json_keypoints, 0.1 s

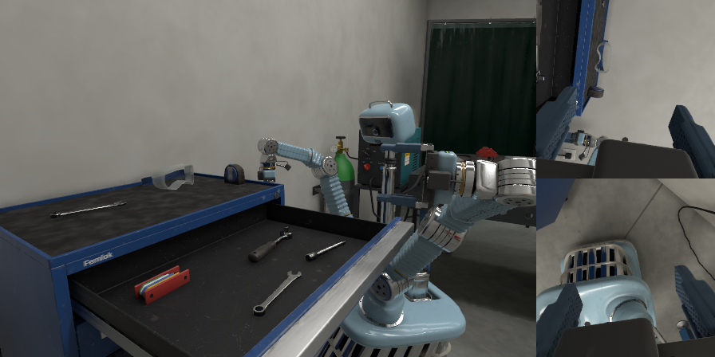R 424 -202 839, 0 0 -100, 0 -100 0, 94. L 293 556 1070, 84 -54 2, -2 2 100, 94. Camera 624 1164 1190, -14 -97 -19, -99 15 -2
{"right": {"points": [424.5, -202.1, 959.4, 424.3, -145.2, 839.3, 424.3, -259.2, 839.4]}, "left": {"points": [191.8, 621.3, 1067.7, 291.7, 557.2, 1127.3, 293.5, 555.4, 1013.3]}}

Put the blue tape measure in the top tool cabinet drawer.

{"right": {"points": [424.3, -202.1, 959.5, 424.2, -145.1, 839.5, 424.2, -259.1, 839.5]}, "left": {"points": [195.1, 615.9, 1071.3, 296.0, 551.5, 1129.0, 296.2, 550.6, 1015.0]}}
